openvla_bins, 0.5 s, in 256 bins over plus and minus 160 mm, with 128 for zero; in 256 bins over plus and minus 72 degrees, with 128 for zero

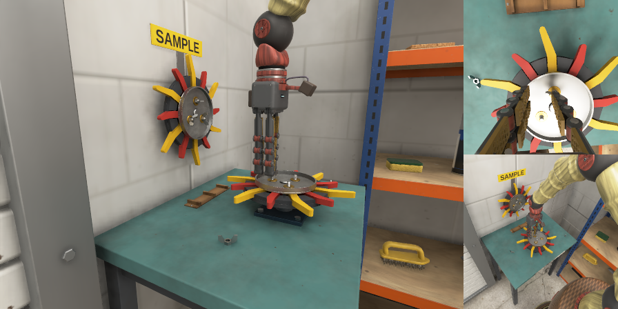R 84 21 568, 0 98 21, 52 -18 84, 34. Base. Camera 260, 0 -98 -21

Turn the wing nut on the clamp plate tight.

142 138 133 128 128 128 66 128 128 128
